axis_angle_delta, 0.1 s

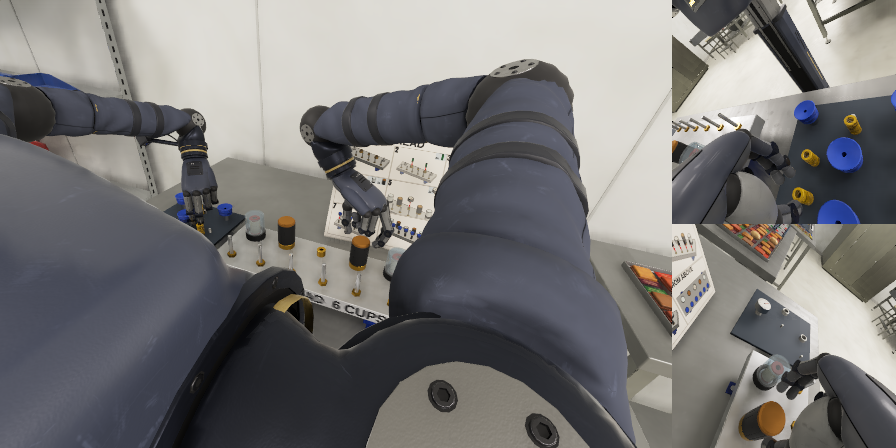R 521 -118 137, 0 0 -100, -21 -98 0, 50, tips 15 14 124, 24 79 125, 6 79 125, -10 40 66, -22 39 59. L 538 304 58, 0 0 -100, 78 63 0, 24, tips 15 -27 124, 23 -66 126, 6 -66 125, -10 -40 66, -21 -39 59. Base. Camera 20 -189 489, 81 21 -55, 30 -95 8

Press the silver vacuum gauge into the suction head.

right position: 0.3 -1.5 4.2; rotation: 0.00 0.01 1.00 2.0; gripper: 5.8; thumb: 0.0 -0.3 0.0; index: 0.0 0.4 0.0; middle: 0.0 0.4 0.0; ring: 0.0 0.0 0.0; little: 0.0 0.0 0.0
left position: 0.0 0.0 0.0; gripper: 2.4; thumb: 0.0 0.0 0.0; index: 0.0 0.0 0.0; middle: 0.0 0.0 0.0; ring: 0.0 0.0 0.0; little: 0.1 0.0 -0.1
base: 0.0 0.0 0.0
